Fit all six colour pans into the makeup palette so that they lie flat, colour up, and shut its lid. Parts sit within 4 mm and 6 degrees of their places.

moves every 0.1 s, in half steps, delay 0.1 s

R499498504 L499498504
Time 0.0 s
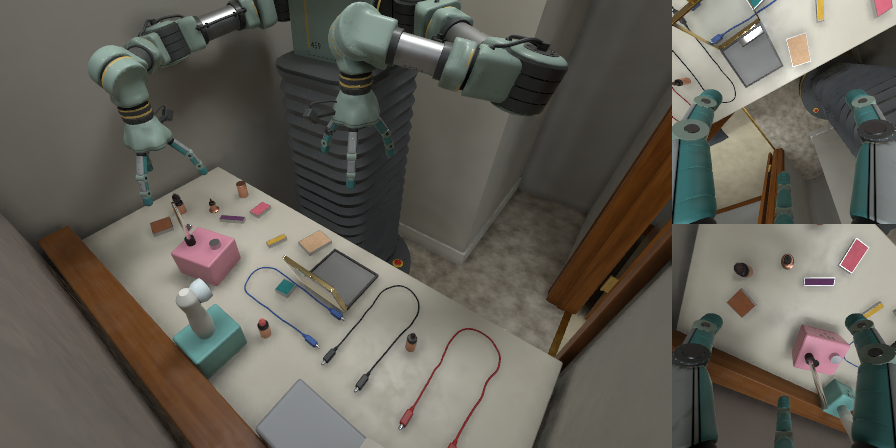C544 R396614411500600500579500438142t500418647i571541647m429541647e390560482 L506599402500600500421500562142t500582647i571459647m429459647e573554388

R495498510 B500501502
R486498520500502500500 B501503506
R477498531500504500500 L501496502 B501505510
R472498535500506500500 B502507512
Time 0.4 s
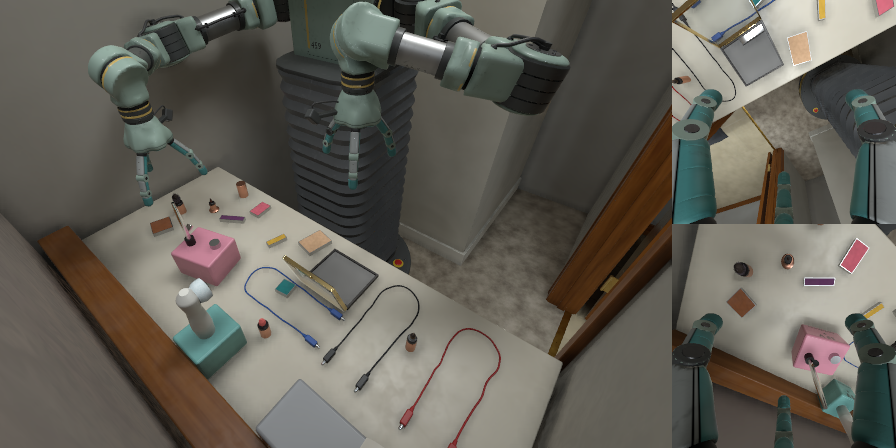C544 R397614411500600500579500439142t500418647i571541647m429541647e390560481 L508599402500600500420500561142t500582647i571459647m429459647e576554388

R474496535500506500500 B501507512
R480496526 B501504508
hold
L496496508
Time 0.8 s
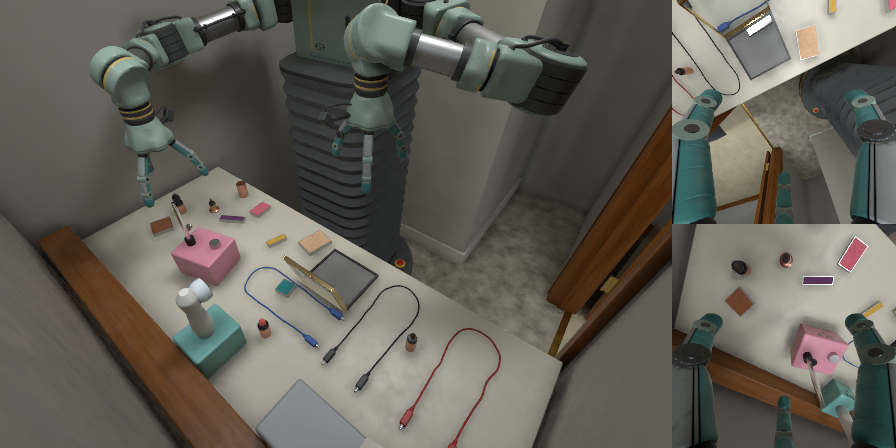C544 R397614410500600500579501439142t500418647i571541647m429541647e389561481 L513599399500600500419500559142t500582647i571459647m429459647e580554388

hold
R499498504
hold
hold
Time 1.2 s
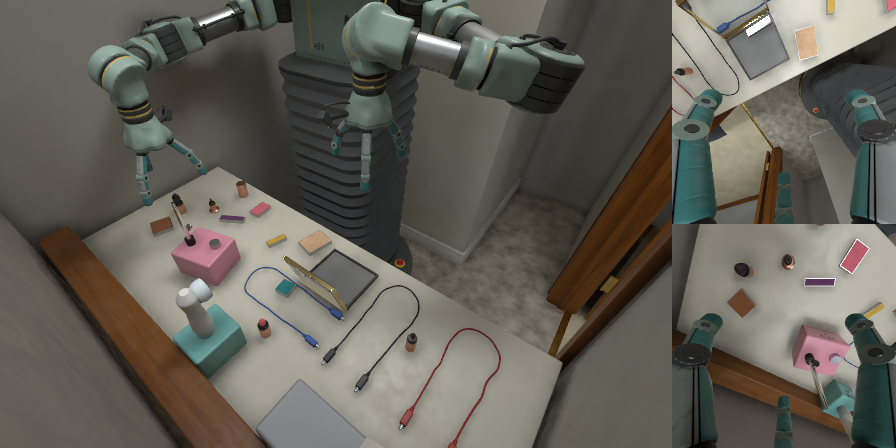C544 R396614411500600500579500439142t500418647i571541647m429541647e388561481 L512599400500600500419500559142t500582647i571459647m429459647e580554388

hold
hold
hold
hold
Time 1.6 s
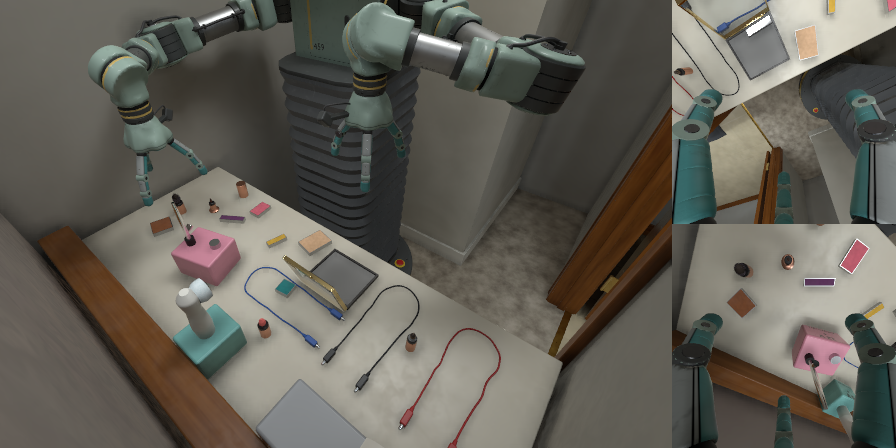C544 R396614411500600500579500439142t500418647i571541647m429541647e388561481 L512599400500600500419500559142t500582647i571459647m429459647e580554388

hold
hold
hold
hold
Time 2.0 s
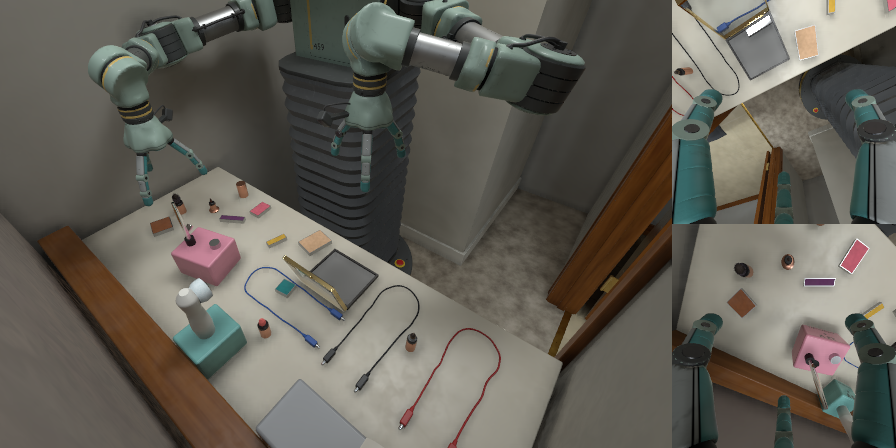C544 R396614411500600500579500439142t500418647i571541647m429541647e388561481 L512599400500600500419500559142t500582647i571459647m429459647e580554388

hold
hold
hold
hold
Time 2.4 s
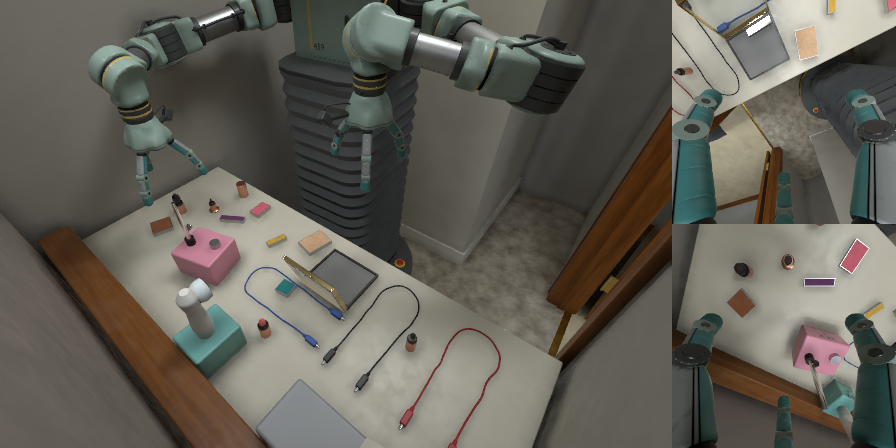C544 R396614411500600500579500439142t500418647i571541647m429541647e388561481 L512599400500600500419500559142t500582647i571459647m429459647e580554388

hold
hold
hold
hold
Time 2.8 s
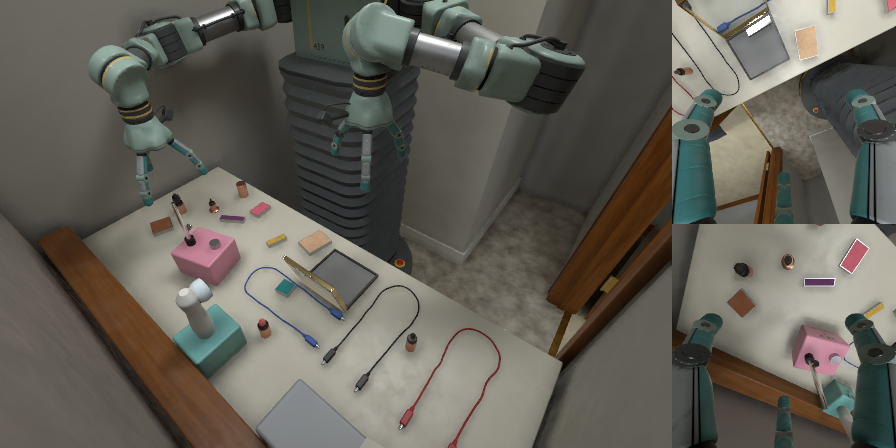C544 R396614411500600500579500439142t500418647i571541647m429541647e388561481 L512599400500600500419500559142t500582647i571459647m429459647e580554388

hold
R481508507500506500500t500508500i493496500m507496500
R462522511500512500500t500512500i490494500m510494500
R434542517500522500500t500511500i490495500m510495500
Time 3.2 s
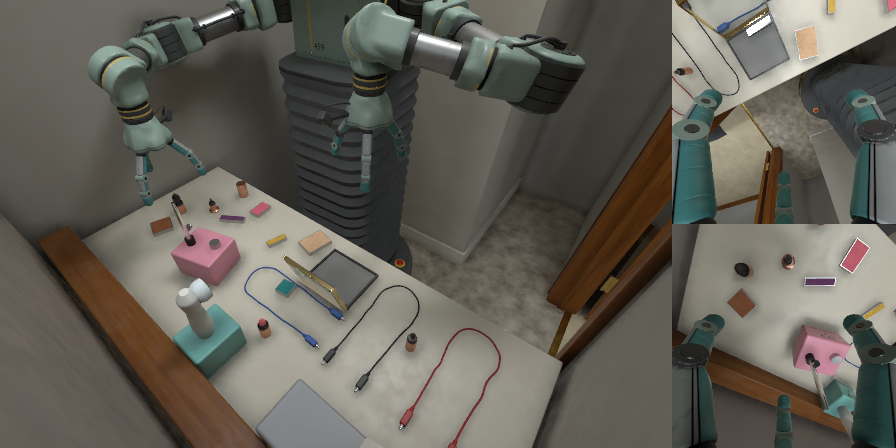C544 R395615411500600500578500437132t500426647i564537647m436537647e388561482 L512599400500600500419500559142t500582647i571459647m429459647e580554388

R415560523500530500500t500504500i500501500m500501500
R407572526498536501500t500501501i496498501m504498501
R410584527499538498500t500497500i498498500m502498500
R421588528497540499500t500501499i498498499m502498499e511540500
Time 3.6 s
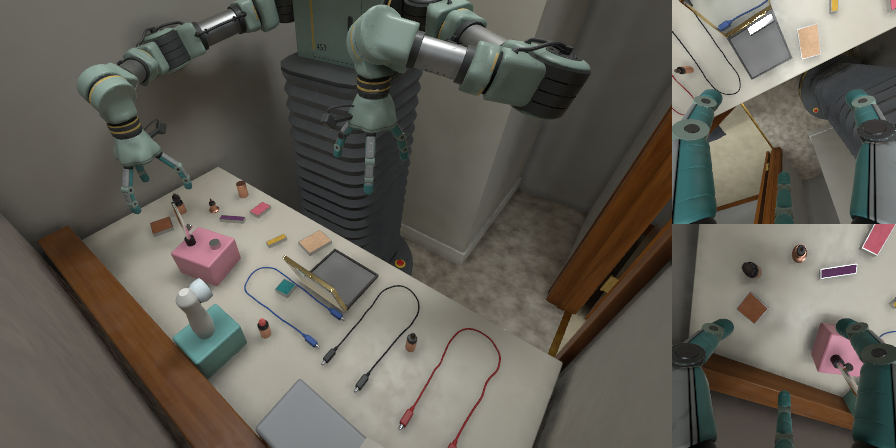C544 R385623411499600501568501427124t500430648i560535648m440535648e387565484 L514600399499600501419499558142t500582647i571459647m429459647e580554388

R436594529497538499500t500503499i499499499m501499499
R452602527498528501500t500503500i498499500m502499500
R466608525500518500500t500506501i492496501m508495501
R477600519t500501500i498499500m502499500
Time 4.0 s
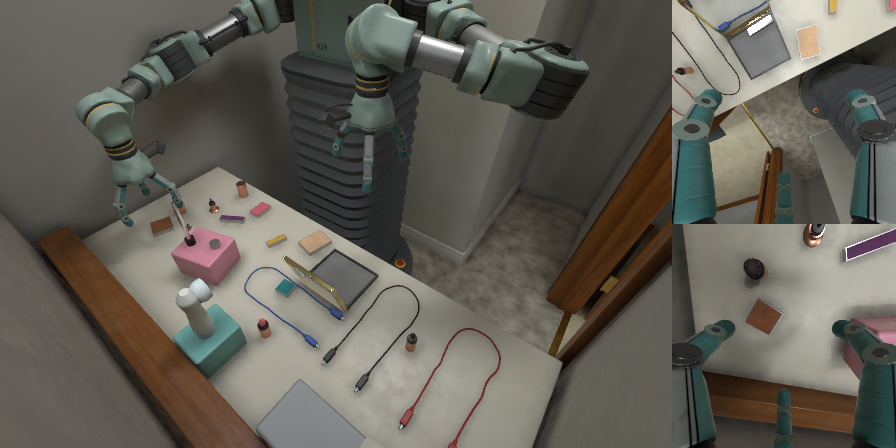C544 R376638414500600500554500416118t500432647i558533647m442533647e388572485 L513599400500600500419500559142t500582647i571459647m429459647e578553387

R488582513t500504500i495497500m505497500
R497550503498502501500t500498499i504502499m496502499
R504524499
hold
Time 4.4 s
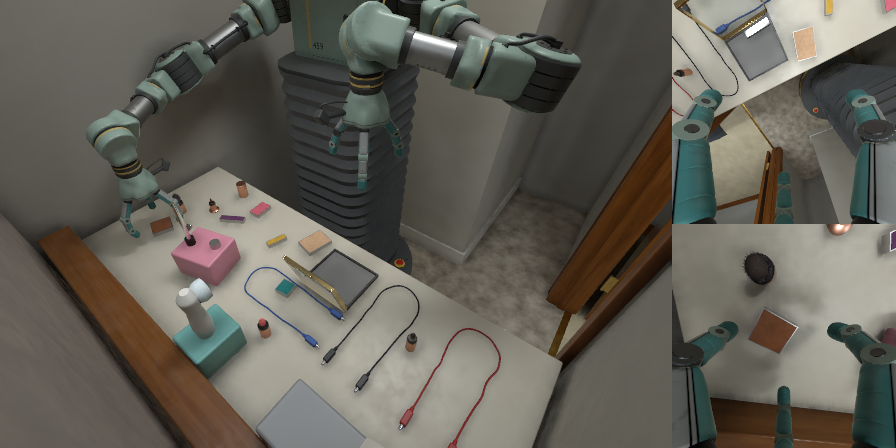C544 R373651417501600500551500414112t500434647i555532647m445531647e391579484 L511599401500600500419500559142t500582647i571459647m429459647e579553388

hold
Rm499501500
hold
hold
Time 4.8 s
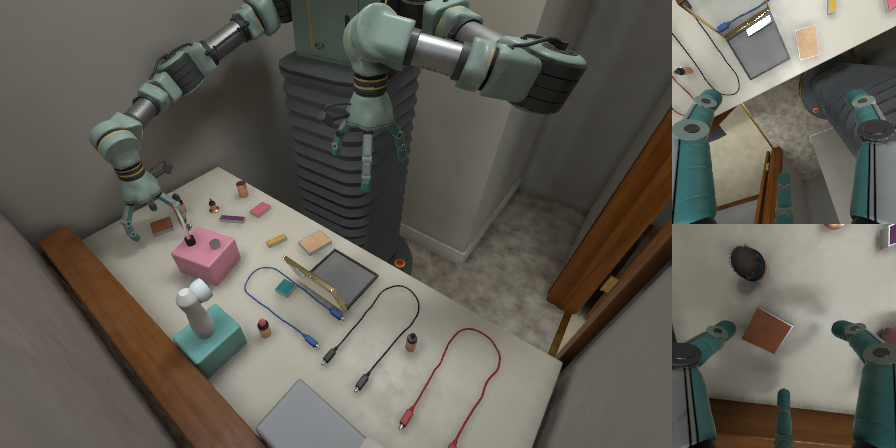C544 R374651416500600500551500414118t500433646i558533646m442533647e392579484 L512599400500600500419500559142t500582647i571459647m429459647e580553388

hold
R500494506
hold
R500494506
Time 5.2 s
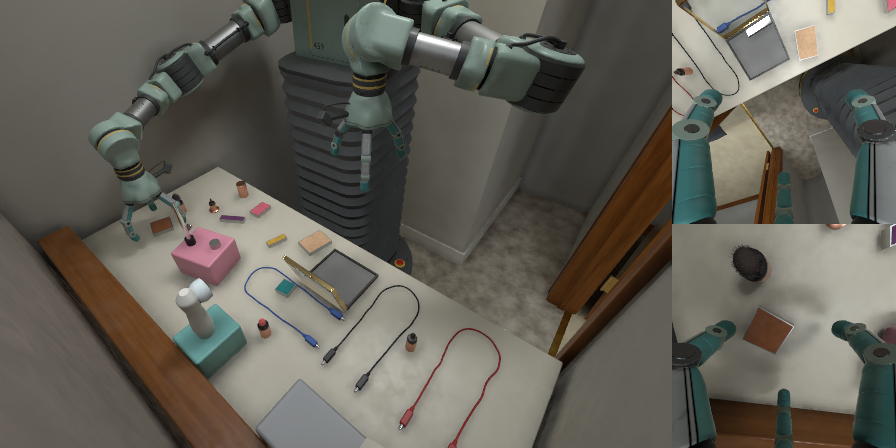C544 R374651416500600500551500414118t500433646i558533646m442534647e392579484 L512599400500600500419500559142t500582647i571459647m429459647e580553388

hold
R500496506
hold
hold
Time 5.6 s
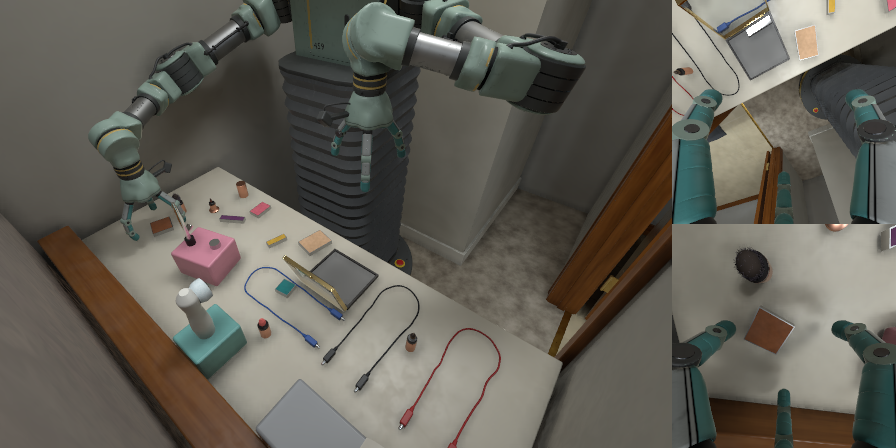C544 R373651416500600500551500414118t500433646i558533646m442534647e392579484 L512599400500600500419500559142t500582647i571459647m429459647e580553388

Ri494497501m506497501
hold
Ri494497501m506497501
Ri494497501m506497501
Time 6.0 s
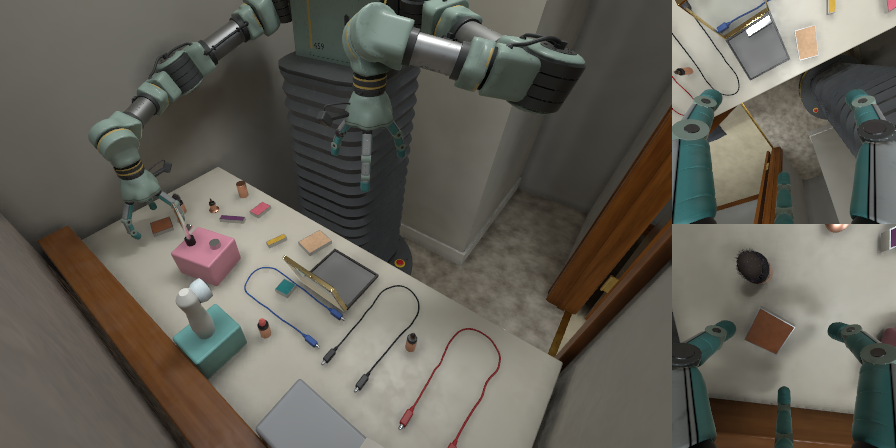C544 R373651416500600500551500414111t500433646i553531647m446531647e391579484 L512599400500600500419500559142t500582647i571459647m429459647e580553388

Ri495497500m506497500
Ri495497500m505497500
Ri495497500m505496500
Ri495497500m505496500
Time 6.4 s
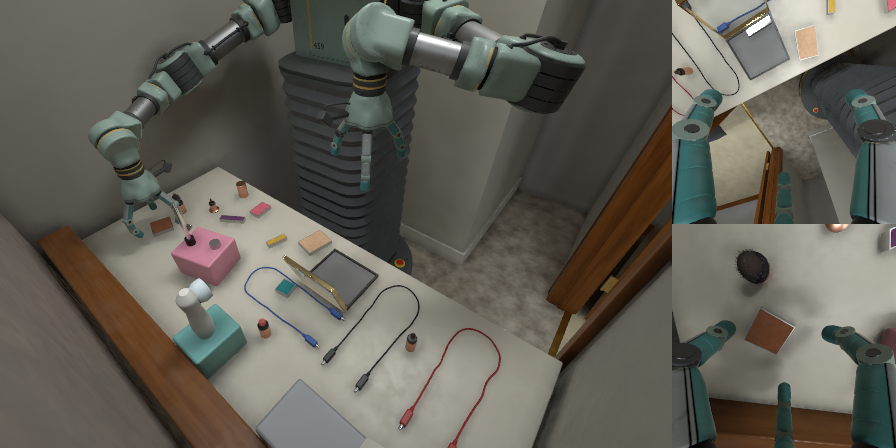C544 R373651416500600500551500414102t500433646i547528648m453528648e391579484 L512599400500600500419500559142t500582647i571459647m429459647e580553388

Ri495497500m505497500
Ri495497500m505497500
Ri496497500m505498500
Ri496498500m504498500
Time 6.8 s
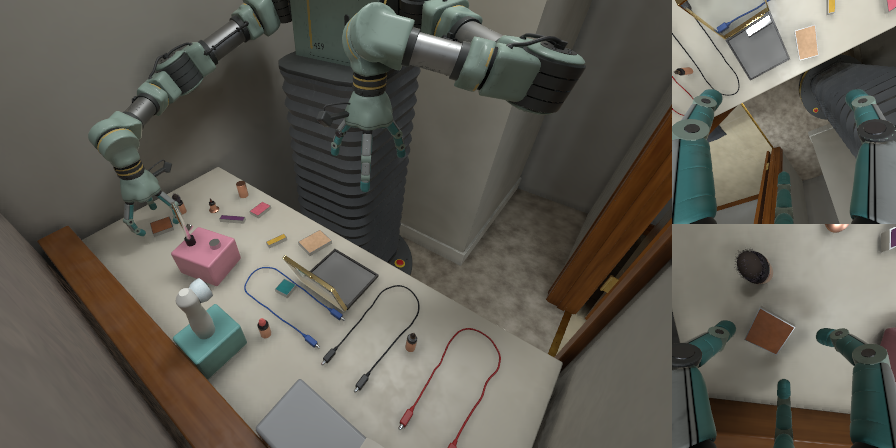C544 R373651416500600500551500414093t500433646i542524648m458524648e391579484 L512599400500600500419500559142t500582647i571459647m429459647e580553388

Ri496498500m504498500
Ri497498500m504498500
Ri497498500
Ri497498500m503498500
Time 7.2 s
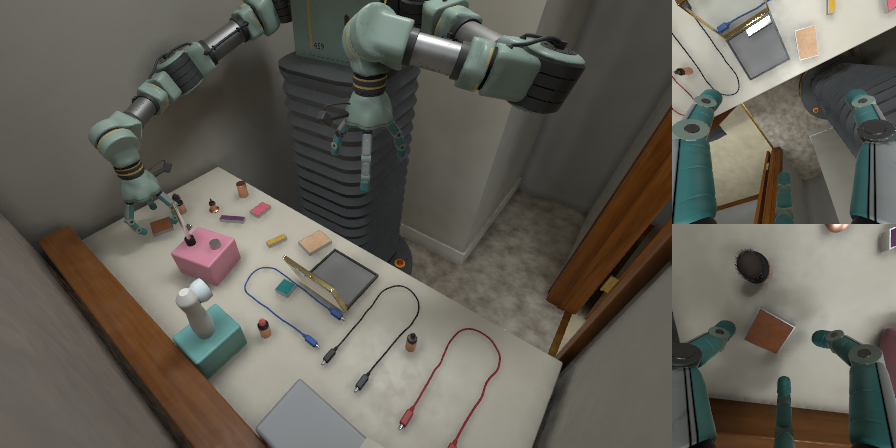C544 R373651416500600500551500414087t500433646i538522648m463522648e391579484 L512599400500600500419500559142t500582647i571459647m429459647e580553388

R503496501i497498500m503498500
Ri497498500m503498500
Ri497498500m503498500
Ri497498500m503498500
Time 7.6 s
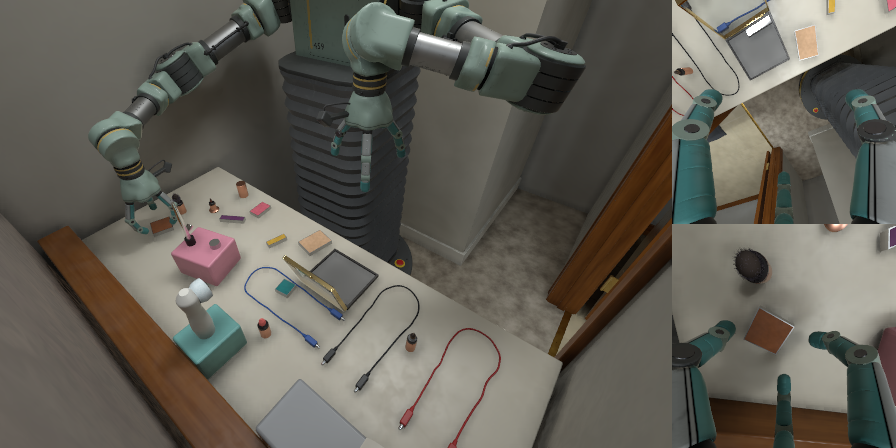C544 R374651416500600500551500414082t500432646i535520648m466520648e392579484 L512599400500600500419500559142t500582647i571459647m429459647e580553388

Ri497498500m503498500
Ri497498500m503498500
Ri497498500m503498500
Ri497498500m503498500
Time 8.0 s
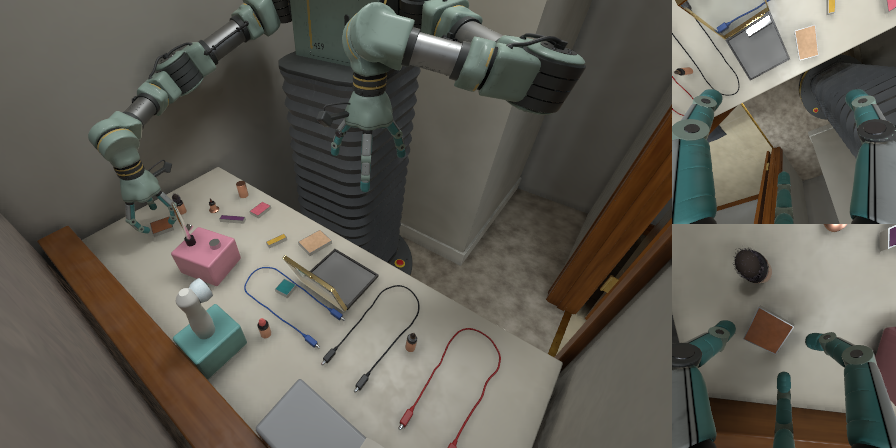C544 R374651416500600500551500414076t500432646i531518648m469518648e392579484 L512599400500600500419500559142t500582647i571459647m429459647e580553388

Ri497498500m503498500
Ri497498500m503498500
Ri497498500m503498500
Ri497498500m504498500
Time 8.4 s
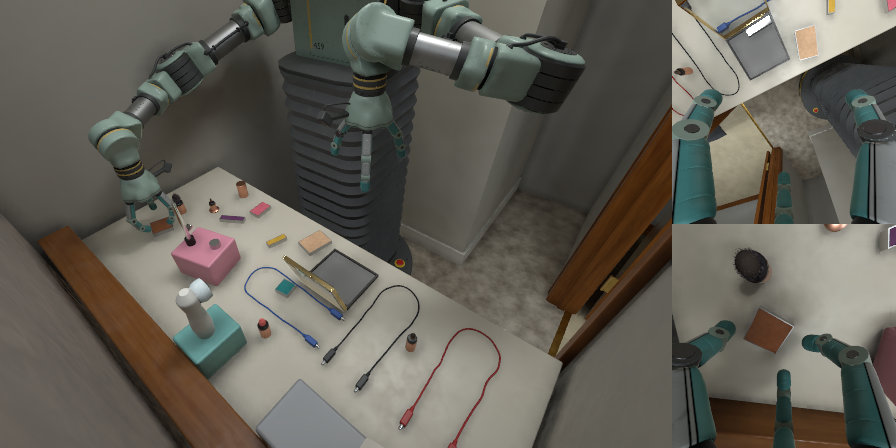C544 R374651416500600500551500414071t500432646i528516648m473515648e392579484 L512599400500600500419500559142t500582647i571459647m429459647e580553388

R501498504i496498500m504498500
R503500503i496498500m504498500
R507504502i496498499m505498499
R509508501i496498499m505497499
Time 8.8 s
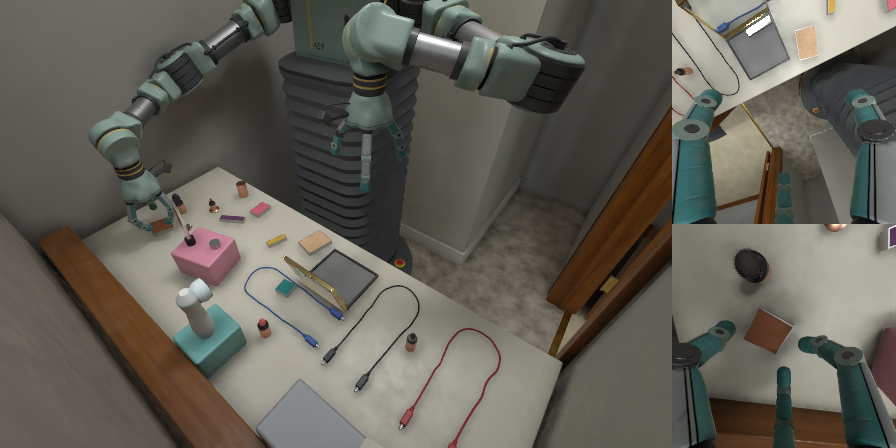C544 R374651416500600500551500414064t500432646i523513648m477513648e392579484 L512599400500600500419500559142t500582647i571459647m429459647e580553388

R508512499i496498499
R506514500
R503516501i497499500
R503516503
